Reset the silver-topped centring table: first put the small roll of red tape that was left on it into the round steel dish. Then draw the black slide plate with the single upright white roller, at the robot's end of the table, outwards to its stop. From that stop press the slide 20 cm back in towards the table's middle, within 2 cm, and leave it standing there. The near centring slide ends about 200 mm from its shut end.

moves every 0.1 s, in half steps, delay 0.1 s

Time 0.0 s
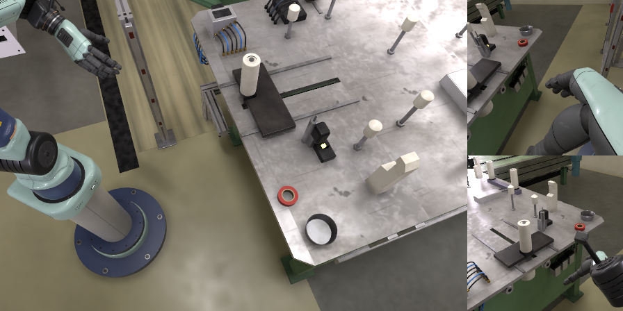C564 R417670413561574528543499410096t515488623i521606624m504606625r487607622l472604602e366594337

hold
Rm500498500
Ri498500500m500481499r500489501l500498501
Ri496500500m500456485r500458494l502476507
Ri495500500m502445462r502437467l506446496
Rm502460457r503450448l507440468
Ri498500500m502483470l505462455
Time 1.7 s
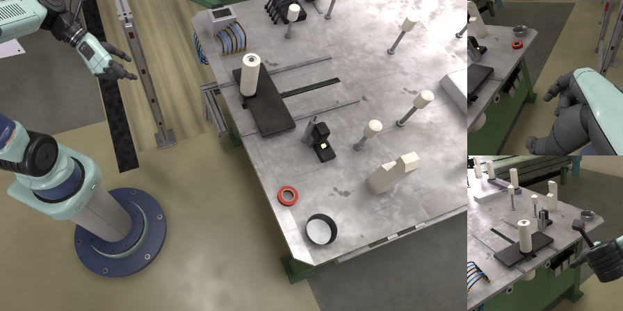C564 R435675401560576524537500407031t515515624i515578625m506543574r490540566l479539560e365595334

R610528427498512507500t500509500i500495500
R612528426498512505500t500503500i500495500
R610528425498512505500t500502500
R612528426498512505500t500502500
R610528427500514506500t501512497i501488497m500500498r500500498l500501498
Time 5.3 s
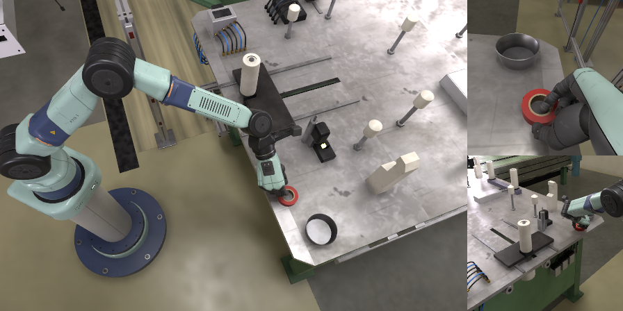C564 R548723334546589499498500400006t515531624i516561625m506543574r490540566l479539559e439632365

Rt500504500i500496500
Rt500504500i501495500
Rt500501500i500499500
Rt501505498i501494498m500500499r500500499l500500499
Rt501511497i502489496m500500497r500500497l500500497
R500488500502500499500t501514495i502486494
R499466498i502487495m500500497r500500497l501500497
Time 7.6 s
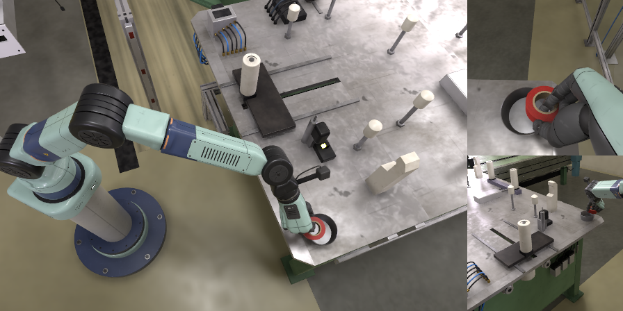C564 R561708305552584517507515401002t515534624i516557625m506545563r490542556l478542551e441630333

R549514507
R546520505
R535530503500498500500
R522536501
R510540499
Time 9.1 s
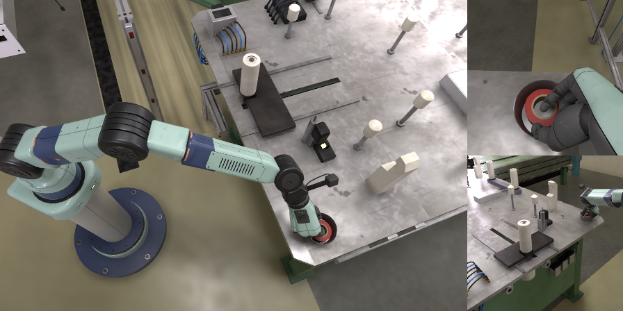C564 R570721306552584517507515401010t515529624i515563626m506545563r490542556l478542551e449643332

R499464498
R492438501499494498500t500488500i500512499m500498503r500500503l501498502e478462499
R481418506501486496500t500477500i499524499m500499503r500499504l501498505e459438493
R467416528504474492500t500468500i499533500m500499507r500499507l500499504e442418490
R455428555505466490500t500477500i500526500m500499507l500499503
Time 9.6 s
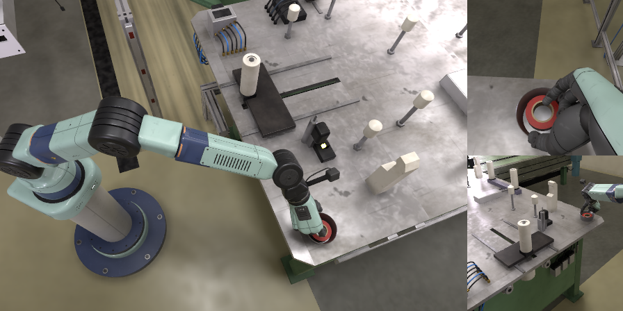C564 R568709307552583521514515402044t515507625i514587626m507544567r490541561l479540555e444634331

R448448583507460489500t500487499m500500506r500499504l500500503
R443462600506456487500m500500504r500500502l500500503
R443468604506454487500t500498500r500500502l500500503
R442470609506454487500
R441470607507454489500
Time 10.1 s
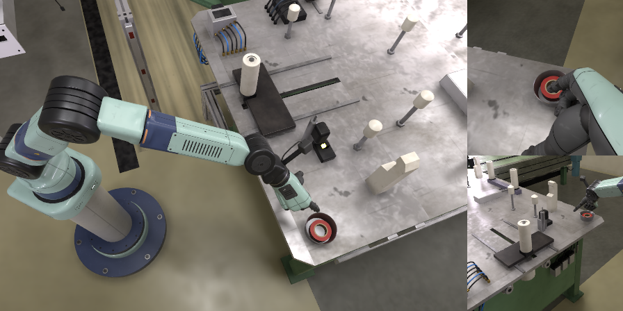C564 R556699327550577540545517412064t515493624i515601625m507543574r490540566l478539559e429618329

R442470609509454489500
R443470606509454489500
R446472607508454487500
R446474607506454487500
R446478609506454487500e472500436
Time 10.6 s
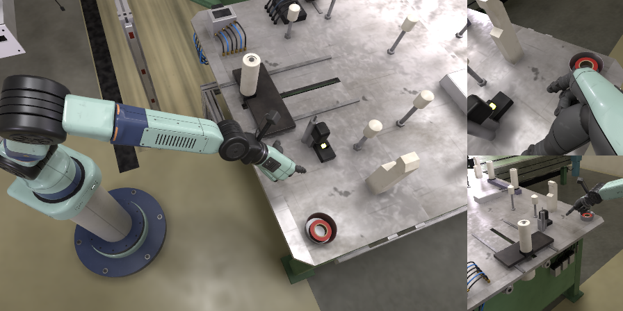C564 R544693351540570559572515432064t515493624i515601625m507543574r490540566l478539559e418612322

R448478609508454487500e482510428
R448482607508456487500e491522425
R450484608508456487500e500530426
R450488608508454487500e511540427
R452492607509454489500
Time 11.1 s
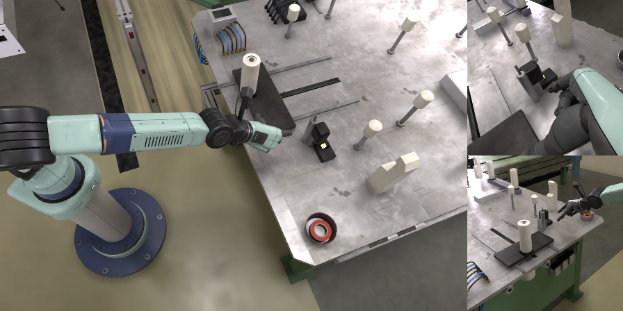C564 R533690374525564572591510459064t515493624i515601625m507543574r490540566l478539559e416615308

R452492607509454489500
R454496607507456489500
R456498601506458487500
R463500591507462489500
R467502577507466489500
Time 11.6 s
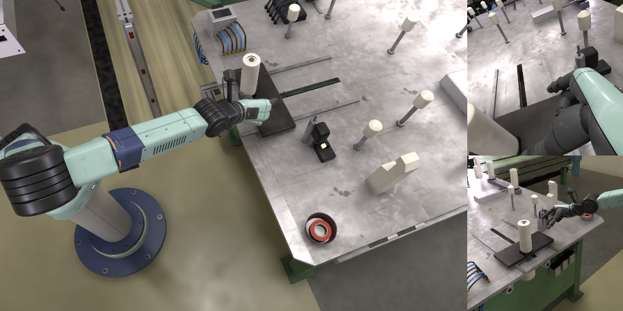C564 R523688396507560580599503490064t515493624i515601625m507543574r490540566l478539559e424628296

R477502556504476494500
R486500532503486497500
hold
hold
hold
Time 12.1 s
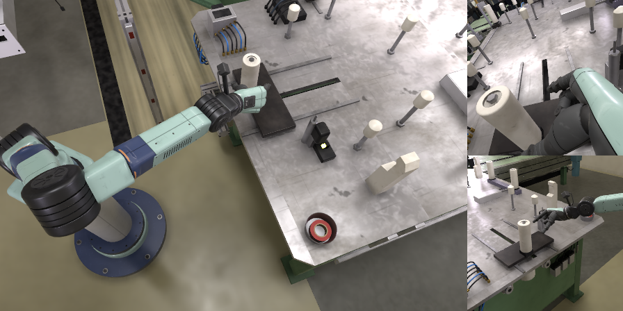C564 R519688404499558582600500501064t515493624i515601625m507543574r490540566l478539559e428636293

hold
Ri501500500m500500501
Rt500499500i502501500m499501512r500500503l501500501
Rt500497499i504504499m498514534r499502527l501497515
Rt500496499i505505499m498544547r496527551l499509539
Rt500496499m499557536r496555549l494542546
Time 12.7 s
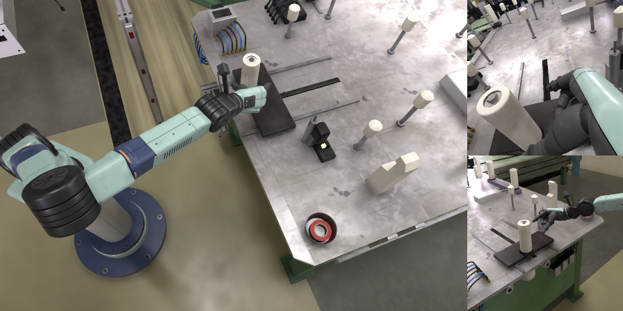C564 R519688404499558582600500501075t515491624i519603625m504558610r489543596l480536578e428637292

Rm500540516r498558526l492562527
Rm500521501r501540505l495550505
Rm500511499r501518498l499527494
Rr500508499l500510495
R501504516t500511501i500488501m500488500r500490499l500491504
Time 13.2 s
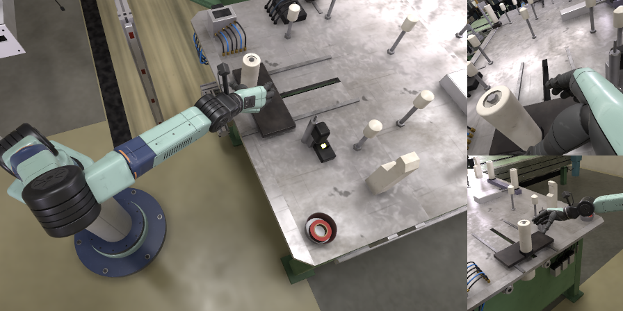C564 R519688403499558582600500501096t515488623i521606624m504606625r487606622l472601604e428637292

R501510546m500488500
R499516572t500514501i500488500m500488500r500489500l500489504
R498516581t500512500i500489500m500488500r500488500l500488501
R499514578t500512500i500488500m500488500r500488500l500488500
R499510572499500498500t500512500i500488500m500488500r500488500l500489500
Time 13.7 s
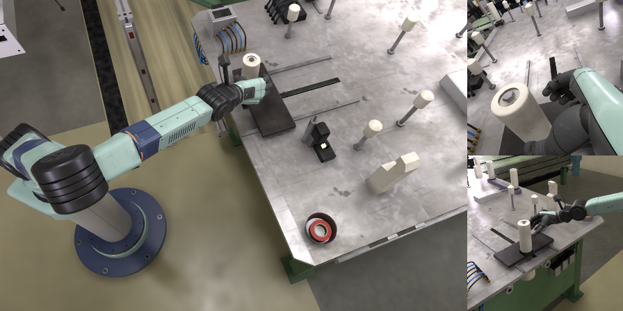C564 R519691416499558582600500501062t515508624i520585626m504584625r487586622l472581609e432631305

R499508564t500511500i501489500m500488500r500488500l500488500
R498506558t500510500i501488500m500488500r500488500l500488500
R498504545t501504500i500499500m500499500r500496500l500502500
R498502530t501514498i499497499m500498498
Rt502524495i499493498m500497498r500495499
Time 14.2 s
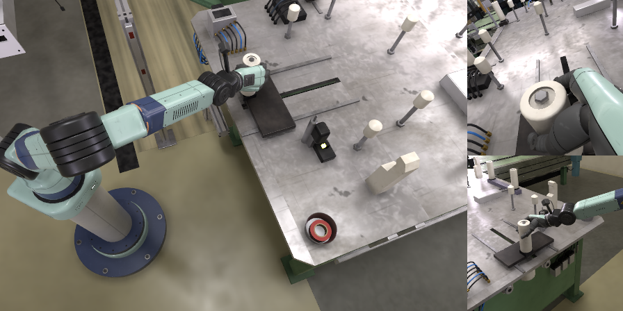C564 R520692427500558582600499501042t515518624i521574625m504576625r487577622l472576609e434626318

Rt502524494i500489497m500495498r500495499l501499500
Rt502525493i500486497m500489498l501499500
Rl501498500
Ri500494500
hold
R497500499i500495499
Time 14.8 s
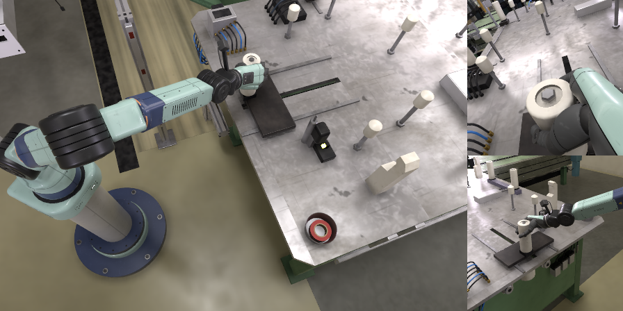C564 R519692428500558582600499501027t516526623i521565624m504571624r487578622l472578609e433625319

R480502490i500494498
R456502483501500504500
R427500472
R405500463501500504500i499489498r500495499l501498500e430442486
R399500458r500495499e423438490
R404500461r500496499e422440495
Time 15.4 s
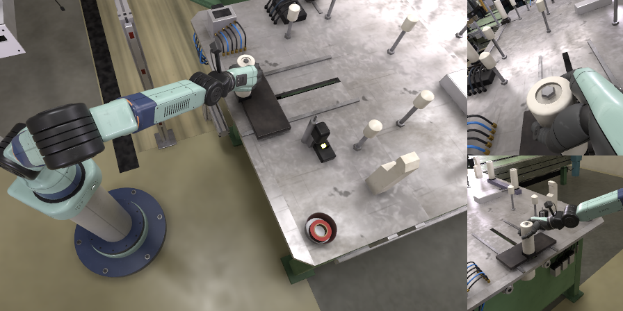C564 R510692424498557582600500502027t517530622i521570624m505575626r487582622l472582609e426620316

R419502466e430446505
R434502474e442454509
R449502479e451462512
R458500483e458468512
R465500484e464472512
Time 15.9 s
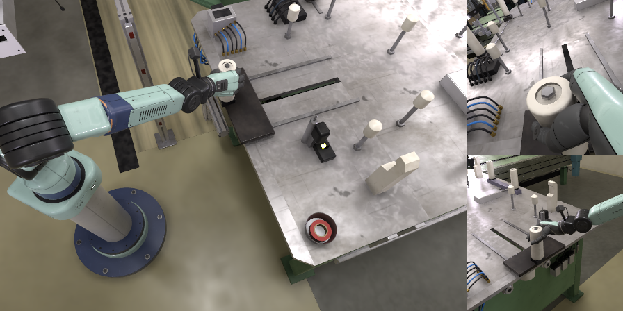C564 R498692420498557582600501502027t517530622i521569624m505574626r487583621l472582609e418614315

R468500486e468476511
Re474480511
R482500491
hold
hold
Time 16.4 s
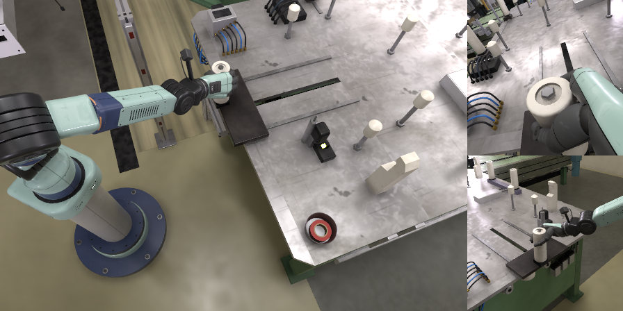C564 R495692419498557582600501502027t517530622i521569624m505574626r487582621l472582609e415612315

R511500502
R535500511
R569500523
R597500530500504500500i500496499m500496499r500496500l500498500
R620500537i500497499m500497499l500498500
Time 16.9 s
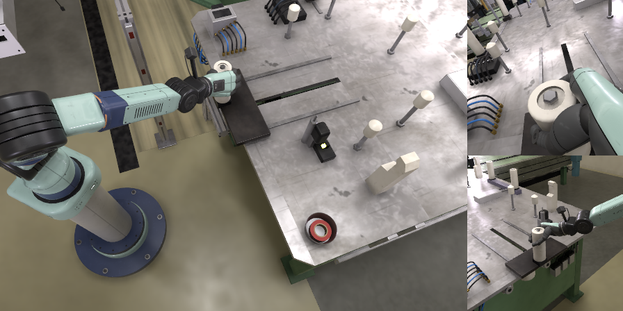C564 R501692421500557582600500501023t516524622i520559622m504566623r487578621l473578609e419614319

R630502540r500497500l500498500
R632502541r500497500l500498500
R634504541m500499500r500497500l500498500
R634504541r500497500l500498500
R632506541r500497500l500498500e608636489
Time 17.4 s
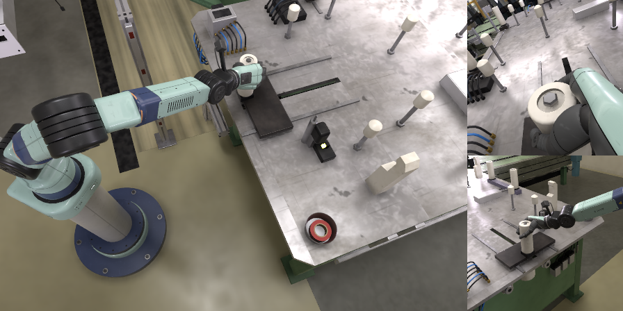C564 R523692430503556583600497499025t515521623i520557622m504564623r487573621l473575609e435626323

R622506536t503528493r500497500l500498500e598632496
R610506532496496508500r500497500l500498500e585624503
R593506525496496508500r500497500e571612503
R575506517l500498500
R553504507r500496499
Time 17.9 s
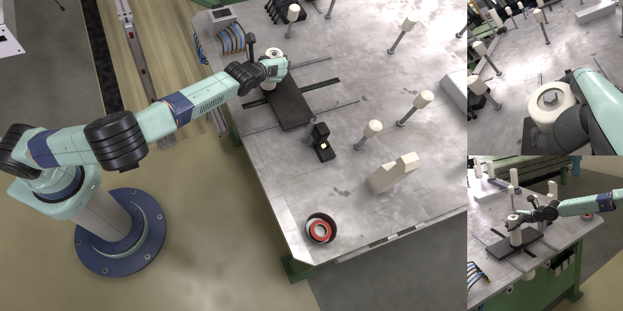C564 R541692437503556583600497498023t516523622i520557622m504564623r487571622l473574609e448642326

R534504501
Rt501525494
hold
Rr501496499
Rl500497500
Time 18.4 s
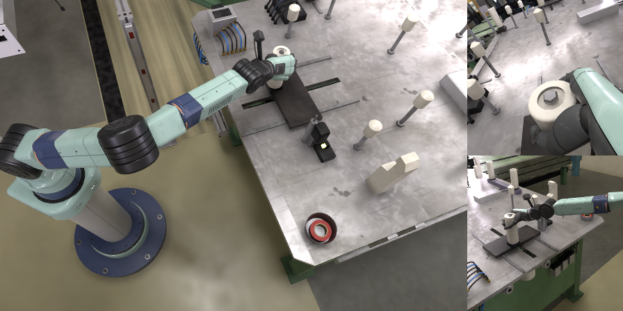C564 R544692438502557582600498499022t517525622i520559622m504565623r487573622l473576609e450646327

hold
Rt500512498i500499500m500499500r500498500l500498500
R509502489t500499500i500499500m500499500r499500500l500499500
R508500487t500498500i500502500m500502500r499502500l500502500
R506498485t500497500i500504500m500504500r500504500l499504500
Rt499492501i500515502m500513500r500507500l499510500
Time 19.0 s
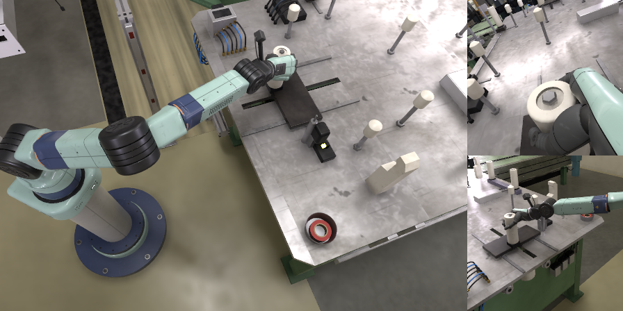C564 R544692437501557582600499499030t517519623i520560622m504567624r487575622l473577609e450647326

R502496489t498479501i500528503m500523501r500519500l500515499
R501496491t499473500i500529503m500528501r500520500l500516497
R500496494t499480500r500516499
R499498496t500494500i501512500r500508499l500507497
R500498494t500502501
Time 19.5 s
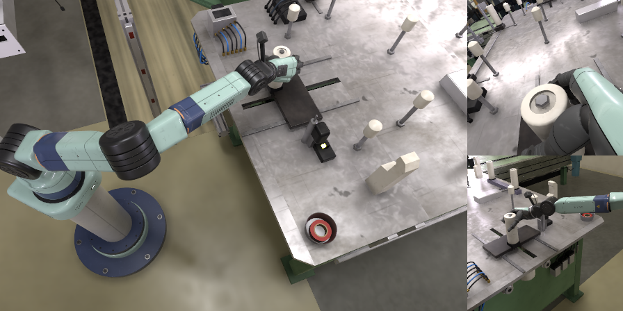C564 R545691435500557582600500500090t515490624i520594626m504598625r487598622l473597606e450648324

R500498494
R499496492t500502500
R501492485
R502486470
R503472454
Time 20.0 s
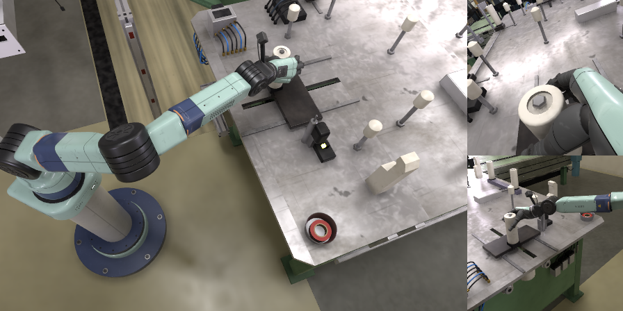C564 R545690433500557582600500500089t515495624i521599626m504599625r487600621l473600605e450648322

R504452444
R505428439
R503410442e476478462
R503406448
R502412455
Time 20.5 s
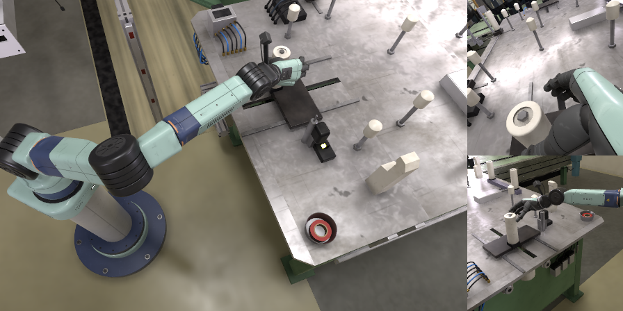C564 R546678422500557582600501500089t515494624i521599626m504599625r487600621l473600605e446645313

R502434468
R500462481
hold
R501496497
hold
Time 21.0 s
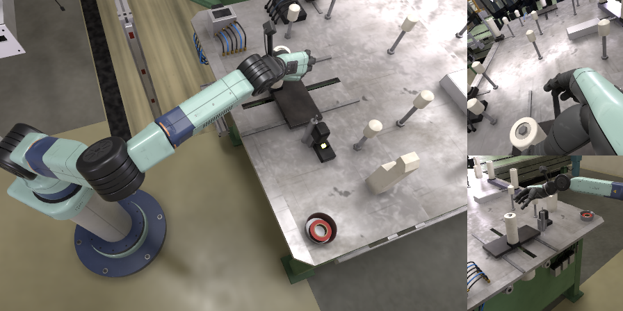C564 R546667417500557582600501500089t515494624i521599626m504599625r487600621l473600605e444644311

hold
hold
hold
hold
hold
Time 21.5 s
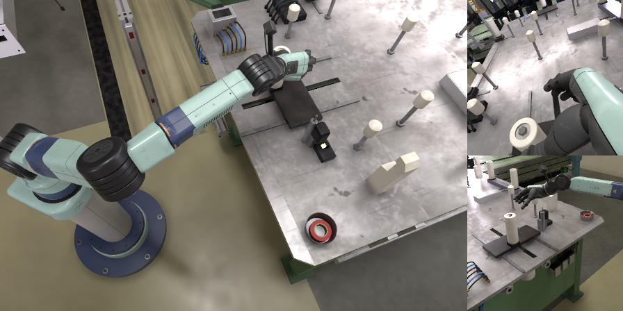C564 R546667417500557582600501500089t515494624i521599626m504599625r487600621l473600605e444644311

hold
hold
hold
hold
hold
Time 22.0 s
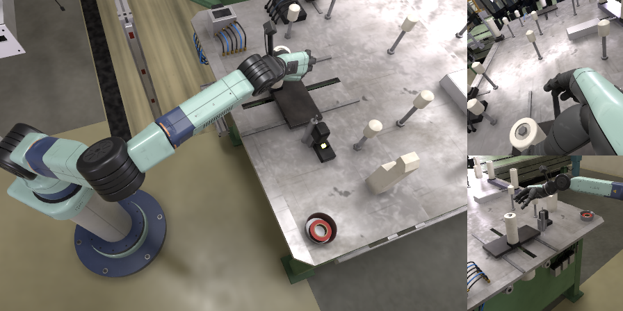C564 R546667417500557582600501500089t515494624i521599626m504599625r487600621l473600605e444644311

done
